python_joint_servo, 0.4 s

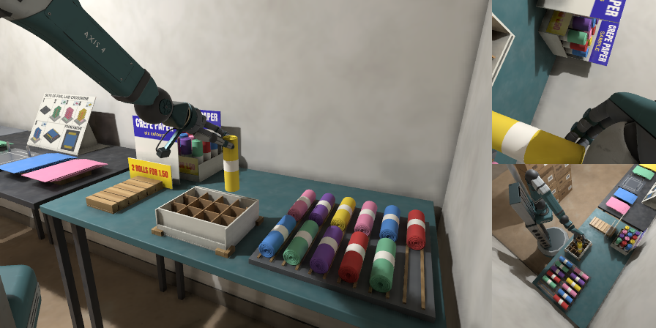R joints 61 11 122 -19 -69, 325 -528 223, -18 -84 -52, 98 -22 2, 33, tips 15 23 124, 21 71 125, 4 72 125. Torso joints 558. Base. Camera -407 -233 432, 85 -41 -32, -43 -90 0
arm.servo_j([1.062, 0.188, 2.122, -0.324, -1.204])
arm.gripper.move(0.033)
arm.move_thumb(0.015, 0.023, 0.124)
arm.move_index(0.021, 0.071, 0.125)
arm.move_middle(0.004, 0.072, 0.125)
torso.move(0.558)
base.move(0.000, 0.000, 0.000)

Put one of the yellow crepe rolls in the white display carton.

arm.servo_j([1.032, 0.234, 2.143, -0.397, -1.235])
arm.gripper.move(0.019)
arm.move_thumb(0.016, 0.041, 0.120)
arm.move_index(0.020, 0.059, 0.122)
arm.move_middle(0.004, 0.065, 0.123)
